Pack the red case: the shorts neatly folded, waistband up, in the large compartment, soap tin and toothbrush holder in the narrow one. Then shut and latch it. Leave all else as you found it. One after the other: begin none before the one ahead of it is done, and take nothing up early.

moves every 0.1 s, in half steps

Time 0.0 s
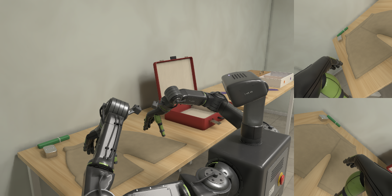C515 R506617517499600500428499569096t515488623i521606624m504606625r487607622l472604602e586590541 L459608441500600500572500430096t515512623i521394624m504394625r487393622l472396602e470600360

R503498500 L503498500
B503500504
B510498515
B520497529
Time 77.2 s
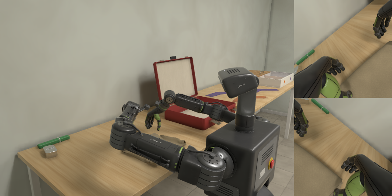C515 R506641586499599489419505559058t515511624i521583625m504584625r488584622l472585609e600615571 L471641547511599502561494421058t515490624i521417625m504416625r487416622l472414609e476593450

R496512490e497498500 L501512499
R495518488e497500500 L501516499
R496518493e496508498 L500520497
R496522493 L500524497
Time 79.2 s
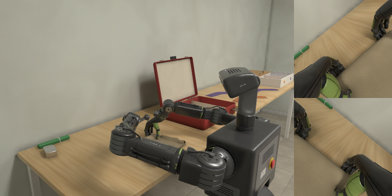C515 R505654583499599489419505559049t514514624i521577625m504578625r488578622l472579609e600621571 L472655546511599501561494421048t515486624i521423625m504423625r487422622l472420609e475599450

R506514495t501504500i500495500m500495500r500495500l500495500 L503506494t500496500i500505500m500505500r500505500l500504500
R506514495t501504500i500495500m500495500r500495500l500495500 L503506494t501496500i500505500m500504500r500505500l500504500
R506514495t501504500i500495500m500495500r500495500l500495500 L503506494t501496500i500505500m500505500r500505500l500505500
R506514495t501504500i500495500m500495500r500495500l500495500 L503506494t501496500i500505500m500504500r500505500l501505500
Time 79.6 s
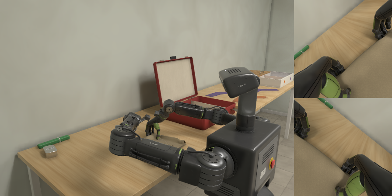C515 R505654582499599489419506559039t514517624i521572625m504572625r488571622l472572609e601621571 L472655545511599501561494421039t514483624i521429625m504428625r487429622l472425609e475599449

R506514495t501500501i500495500m500495500r500495500l500495500 L504506493t501501500i500505500m500504500r500505500l501505500
R506514495i500495500m500494500r500495500l500495500 L504506493i500505500m500505500r500505500l500505500
R507514493i500494500m500494500r500495500l501495500 L504506493i500506500r500505500l500505500
R507514493t501498500i500494499m500494499r500495500l501495500 L504506493i500506500m500505500r500505500l500505500
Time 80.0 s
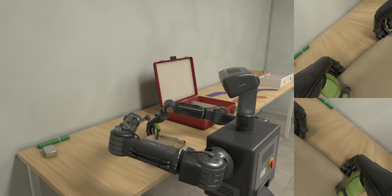C515 R506654581498599489419505559033t514518624i521567626m504566626r488565622l472566609e602621571 L473655545511599502561494421033t515481624i521434626m504434625r487435622l472432609e475599448

R507514493i500493499m500494499r500495500l500495500 L504506493i500506500m500505500r500505500l500505500
R509514492i500493499m500494499r500495500l500495500 L504506493t500502501i500507499m500505500r500505500l500506500
R510514493i500495500m500495500r500495500l500495500 L506506492i500508499m500505500r500505500l500506500
R509514495i500495500m500495500r500495500l500495500 L506506492m500505500r500506500l500506500
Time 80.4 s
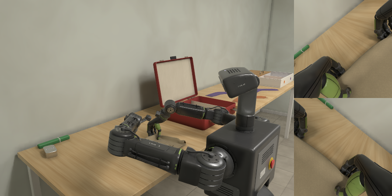C515 R507654580498599489419505559028t515518624i521562626m504560625r488559622l472560609e603621571 L474655544511599502561495421028t515483624i521440626m504439625r487441622l472439609e474598448

R509514495i500494500m500495500r500495500l500495500 L504506493i500507500m500505500r500506500l500506500
R509514495i500493500m500495500r500494500l500495500 L503506492i500507499m500506499r500506500l500506500
R509512495i500492500m500494500r500494500l500495500 L503506492i500508499m500506499r500506500l500506500
R509512495i499491499m500494500r500494499l500495500 L504508493i499509499m500506500r500506499l500506500
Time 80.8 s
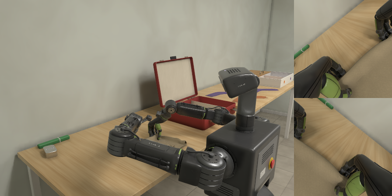C515 R508654580498599489419505559025t516517624i522558627m504555626r488553622l472553609e604621571 L474655543511599502561495421025t516485624i522444626m504445625r487447622l472446610e474598447

Ri499490498m500493499r500494499l500495500 Lm500505500r500506499l501505500
Ri499490497m500493499 Li499508498m500506500
R506514497t500513499m500496498 L500506494t499494500i500505499
Rt501527495i499486495m501494496 Lt500479497i499509496m500505497
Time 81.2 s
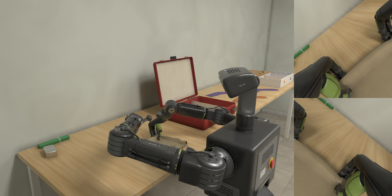C515 R508654579498599489419505559019t516516624i521551626m503550626r487548621l472549609e604621571 L475655543511599502561495421021t516485625i521449626m504449627r487452622l473451610e474598447

Rt503539489i498481491m501491494 Lt502465492i498516493m500508495r501501500
Rt503540486i497480490m501489494 Lt503457486i497521490m501511494
Rt502534487i497480490m501489496 Lm501511495
Lt503466486i497519490m501512495
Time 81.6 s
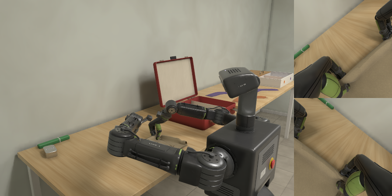C515 R508654579498599489419505559003t516529623i521549625m503547624r487547621l472549609e604621571 L475655543511599502561495421005t516472624i521453625m506451625r487451623l473451610e474598447

Rt503533487 Lt503465485i497519490
Lt503464485
Rt502534486
R504512502
R506504500 L499500496
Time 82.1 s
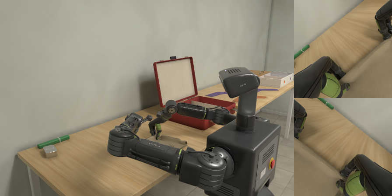C515 R508654579498599489419505559003t517529623i521549625m506547625r487547621l472549609e604621571 L475655543511599502561495421005t516472624i521452625m504451626r487451623l473451610e474598447

R507494499m499490494 L500490494
R509480497 L503478494
R507464496 L504462493e503476497
R510450493 L506450489
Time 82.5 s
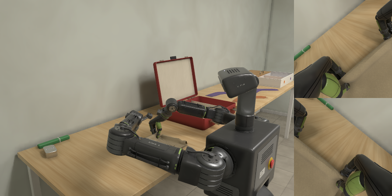C515 R509650579499599489419505559003t517530623i521549625m505547626r487547621l472549609e604620572 L475651543511599502561494421004t516471624i521452625m504452626r488452622l473451610e474595446

R512442489 L509444486m501511494
R513440488e500468503 L510440485
R516440488e500466503 L512440483
R517442486e506470503 L515444484
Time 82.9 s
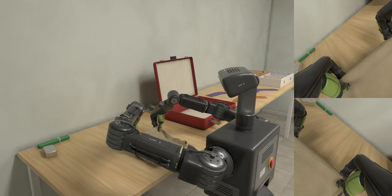C515 R511638576498599489419505559003t517530623i521549625m505547626r487547621l472549609e605613573 L478638540511599502561495421004t516471624i521452625m505452626r488452622l473451610e475589443

R517450486 L515450484
R510468490 L509466489
hold
L497498497
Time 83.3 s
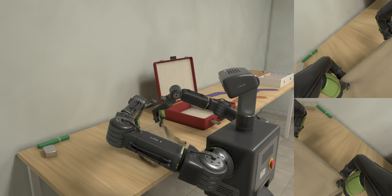C515 R514631574498599489419505559003t517530623i521549625m505547626r487547621l472549609e606610573 L480632538511599502561495421004t516471624i521452625m505452626r488452622l473451610e475586442

hold
R503496500
L500496497
hold
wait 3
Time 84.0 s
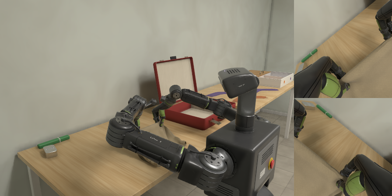C515 R514631574498599489419505559003t517530623i521549625m505547626r487547621l472548609e606610573 L480632538511599502561494421004t516471624i521452625m505452626r488452622l473451610e475586442

R507482493 L505482490
R513466488 L510466485
R518456484 L515456481
R522456482 L519456479e505474487
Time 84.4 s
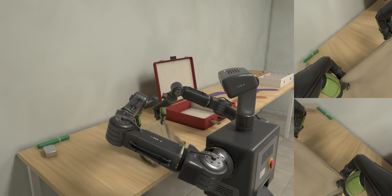C515 R515627572498599489419505559003t517530623i521549625m505547626r487547621l472549609e606608573 L481627536511599502561495421004t516471624i521452625m505452626r488452622l473451610e475584440

R523454481 L521456475
R525454477 L522456474499500501500
R526452475 L524454473
R529450476 L525450471
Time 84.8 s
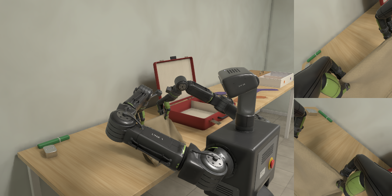C515 R521616567498599489419505559003t517530623i521549625m505547626r487547621l472548609e608603573 L487617531510599502561495421004t516471624i521452625m505452626r488452622l473451610e477578437

R531450474 L527450470
R531452471 L528450468
R531450471 L530452467
R532450470 L530452467e511472482
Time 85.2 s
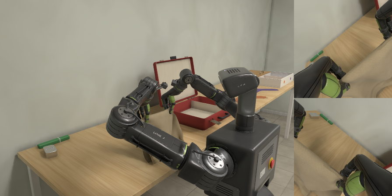C515 R527606561498599489419505559003t517530623i521549625m505548626r487547621l472549609e609598573 L494607525511599502561495421004t516471624i521452625m505452626r488452622l473451610e478573433

R532450470 L528450468
R532448473e513458493 L528450468
R529448476e522446491 L525450468
R528448477e524444488 L525448471
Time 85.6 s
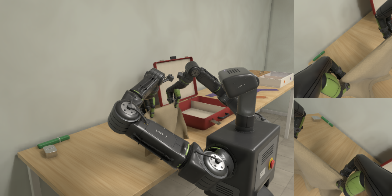C515 R533597556498599489419505558003t517530623i521549625m505548626r487547621l472548609e612590571 L499598519511599502561495421004t516471624i521452625m505452626r488452622l473451610e481567430

R526448478e516452488 L522448474
R523448481e512456486 L519450477
R519450482e513456485 L515452481
R517452486e513454482 L513452482
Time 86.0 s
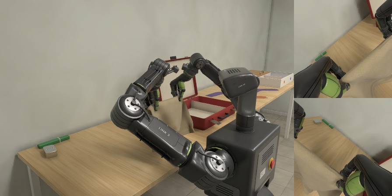C515 R538585550498599489419505558003t517530623i521549625m505548626r487547621l472548609e616580569 L504586514511599502561495421004t516471624i521452625m505452626r488452622l473451610e484562428

R515454489e512460483 L510452485
R512458492500502500500e505468485 L508458488
R507472496 L505474490
hold
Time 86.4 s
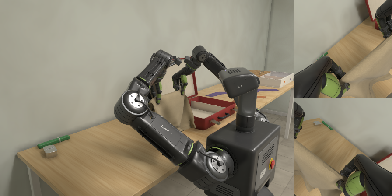C515 R540577548498599489419505559003t517530623i521549625m505548626r487547621l472548609e617573566 L506578512511599502561495421004t516471624i521452625m505452626r488452622l473451610e486559428

hold
hold
hold
hold
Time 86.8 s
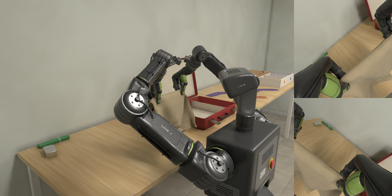C515 R540577548498599489419505559003t517530623i521549625m505548626r487547621l472548609e617573566 L506578512511599502561495421004t516471624i521452625m505452626r488452622l473451610e486559428

hold
hold
hold
hold
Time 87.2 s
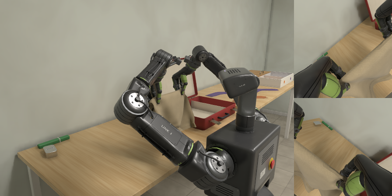C515 R540577548498599489419505559003t517530623i521549625m505548626r487547621l472548609e617573566 L506578512511599502561495421004t516471624i521452625m505452626r488452622l473451610e486559428

hold
hold
hold
hold
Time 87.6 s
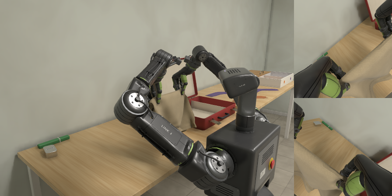C515 R540577548498599489419505559003t517530623i521549625m505548626r487547621l472548609e617573566 L506578512511599502561495421004t516471624i521452625m505452626r488452622l473451610e486559428

hold
hold
hold
hold
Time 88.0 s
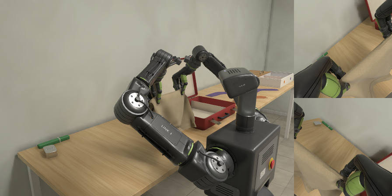C515 R540577548498599489419505559003t517530623i521549625m505548626r487547621l472548609e617573566 L506578512511599502561495421004t516471624i521452625m505452626r488452622l473451610e486559428

hold
hold
hold
hold
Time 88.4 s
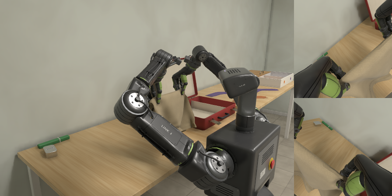C515 R540577548498599489419505559003t517530623i521549625m505548626r487547621l472548609e617573566 L506578512511599502561495421004t516471624i521452625m505452626r488452622l473451610e486559428

hold
hold
hold
hold
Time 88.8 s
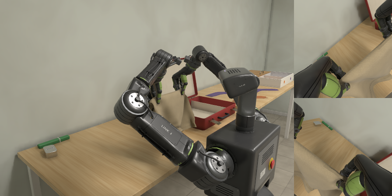C515 R540577548498599489419505559003t516530623i521549625m505548626r487547621l472549609e617573566 L506578512511599502561495421004t516471624i521452625m505452626r488452622l473451610e486559428

hold
hold
hold
hold
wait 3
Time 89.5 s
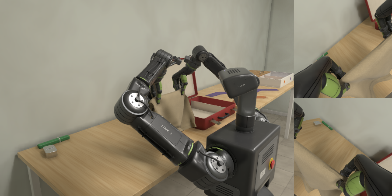C515 R540577548498599489419505559003t516530623i521549625m505548626r487547621l472548609e617573566 L506578512511599502561495421004t516471624i521452625m505452626r488452622l473451610e486559428

B500498500
B500492500
B501485500
B502478500
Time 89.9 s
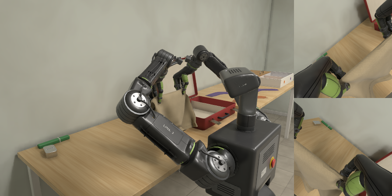C515 R542577551498599489419505559003t516530623i521549625m505548626r487547621l472548609e619573568 L509578515511599502561495421004t516471624i521452625m505452626r488452622l473451610e488559431

B502472501
B502466501
B503459501
L501496499 B503454500
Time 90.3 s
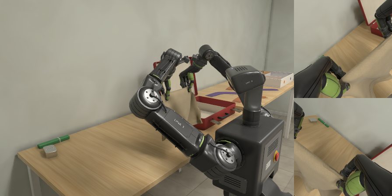C515 R553577564498599489419505559003t516530623i521549625m505548626r487547621l472548609e628573580 L519578527511599502561495421004t516471624i521452625m505452626r488452622l473451610e498559442

B503449500
B503445501
B504441501
B504438501
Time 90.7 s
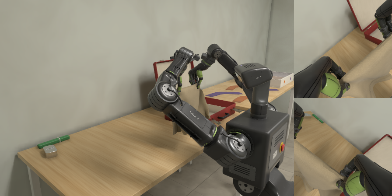C515 R569577583498599489419505559003t516530623i521549625m505548626r487547621l472548609e644573598 L535578547511599502561495421004t516471624i521452625m505452626r488452622l473451610e513559460

B504435501
B504433501
B505433501
B505433501
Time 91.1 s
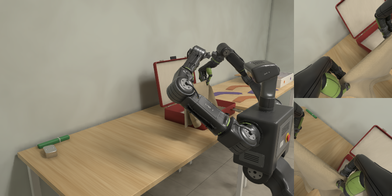C515 R588577606498599489419505558003t516530623i521549625m505548626r487547621l472548609e662573621 L554578570511599502561495421004t516471624i521452625m505452626r488452622l473451610e532559482

B504433501
B504435501
B504437501
B504439501
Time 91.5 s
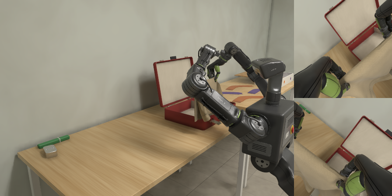C515 R606577628498599489419505558003t516530623i521549625m505548626r487547621l472548609e680573643 L573578592511599502562495422004t516471624i521452625m505452626r488452622l473451610e551559504

B504442501
B504447501
B503451501
B503456500
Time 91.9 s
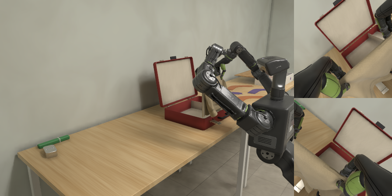C515 R620578646498599489419505558003t516530623i521549625m505548626r487547621l472549609e695573662 L587578610511599502562495422004t516471624i521452625m505452626r488452622l473451610e566559523

B502461500
B502468500
B502474501
B501481501
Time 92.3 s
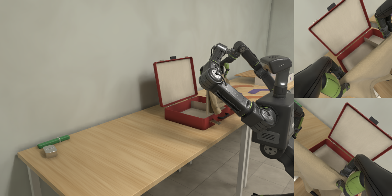C515 R629577657498599489419505558003t516530623i521549625m505548626r487547621l472548609e704573674 L596578620511599502562495422004t516471624i521452625m505452626r488452622l473451610e576559534

B501487500
hold
hold
hold
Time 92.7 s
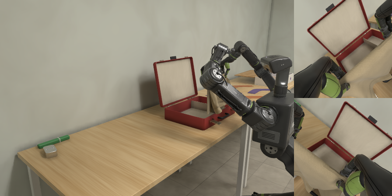C515 R630577658498599489419505558003t516530623i521549625m505548626r487547621l472548609e706573676 L597578621511599502562495422004t516471624i521452625m505452626r488452622l473451610e578559537

hold
hold
R503498500 L503498500
hold
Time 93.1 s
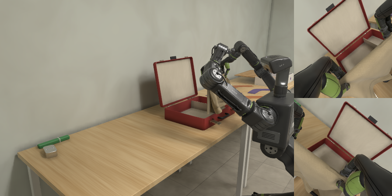C515 R630577658498599489419505558003t516530623i521549625m505548626r487547621l472548609e706573676 L597578621511599502562495422004t516471624i521452625m505452626r488452622l473451610e578559537

hold
hold
hold
hold
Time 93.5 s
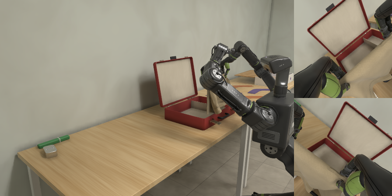C515 R630577658498599489419505558003t516530623i521549625m505548626r487547621l472548609e706573676 L597578621511599502562495422004t516471624i521452625m505452626r488452622l473451610e578559537

hold
hold
hold
hold
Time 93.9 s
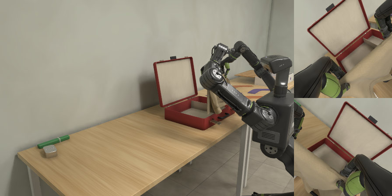C515 R630577658498599489419505558003t516530623i521549625m505548626r487547621l472548609e706573676 L597578621511599502562495422004t516471624i521452625m505452626r488452622l473451610e578559537

hold
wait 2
R503498497 L502498496
R512504489 L506504489500502500500
R522510480500502500500 L512510481
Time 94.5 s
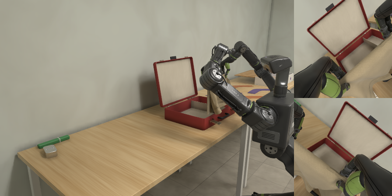C515 R631578657498599489419505558003t516530623i521549625m505548626r487547621l472549609e707573676 L598579621511599502562495421004t516471624i521452625m505452626r488452622l473451610e577559536

R526518475 L518518475
R525526477 L521526475
R517532486 L512532483
R507532496 L503532494
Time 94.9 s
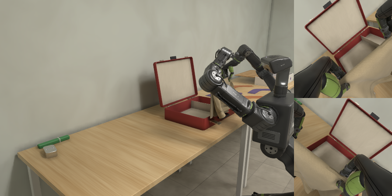C515 R635583653498599489419505559003t516530623i521549625m505548626r487547621l472548609e711576678 L601584617511599502561495421004t516471624i521452625m505452626r488452622l473451610e576561533

R491526511 L488526508499500501500
R478520523 L475520520
R465516535 L462516533
R454514545 L453512541e494512520
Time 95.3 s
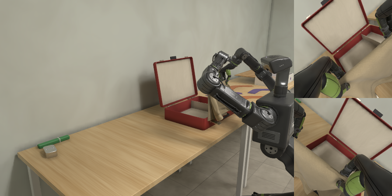C515 R631589657498599489419505559003t516530623i521549625m505548626r487547621l472548609e709579679 L597590621510599502561495421004t516471624i521452625m505452626r488452622l473451610e574564536

R451518551 L449516548e495514524
R451524551 L447522549e493520528
R453530549 L449530548501500499500e490524528
R452534548 L450534546e490524528
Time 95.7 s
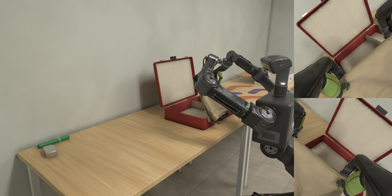C515 R620594668499599489419506559003t516530623i521549625m505548626r487547621l472548609e704583680 L586595632511599501561494421004t516471624i521452625m505452626r488452622l473451610e573568542

R453540546 L450540543
R456546544 L455546542
R457552542 L456552541
R459554541e480522502 L458554539
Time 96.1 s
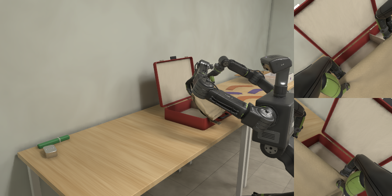C515 R609605678499599489419506559003t516530623i521549625m505548626r487547621l472548609e698588681 L576606641511599501561494421004t516471624i521452625m505452626r488452622l473451610e571574548

R463554537 L462552535
R471548530t503533486 L468548530
R484528518 L480528516
R496508507 L493508504
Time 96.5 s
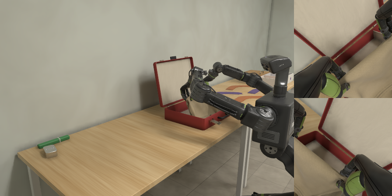C515 R603615684499599489419506559003t516530623i521549625m505548626r487547621l472548609e695592681 L569616648511599501561494421004t516471624i521452625m505452626r488452622l473451610e570580553

hold
hold
hold
hold
hold
